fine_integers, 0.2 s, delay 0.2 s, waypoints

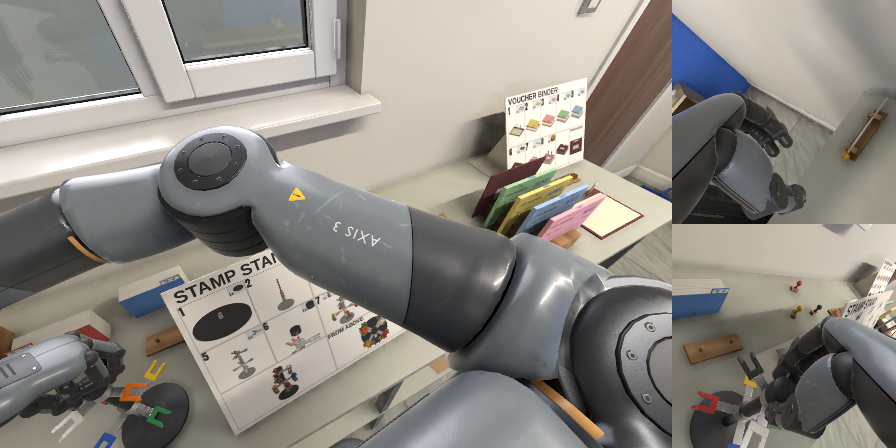R 380 195 201, 0 0 -100, 49 -87 0, 23, tips 16 24 123, 25 63 124, 6 64 124, -14 43 56. L 378 445 263, 0 0 -100, 91 -42 0, 42, tips 16 -18 123, 26 -76 124, 6 -76 124, -13 -40 67. Base. Camera 120 -40 624, 61 -35 -72, -49 -87 0
38027,19544,20121,30392,7922,-25,2288,1569,2425,12331,2500,6334,12417,560,6392,12441,-1353,4256,5638,37765,44483,26255,26499,16865,2,4177,1614,-1769,12315,2617,-7566,12422,560,-7626,12413,-1312,-4037,6656,0,0,0

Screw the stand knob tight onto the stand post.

38163,19630,20108,30434,8073,-147,3142,1614,1856,12331,2560,6980,12404,560,7113,12452,-1334,4179,5704,37800,44512,26222,26603,16734,38,4161,1626,-1774,12317,2621,-7657,12421,560,-7633,12409,-1318,-4036,6666,22,1,7
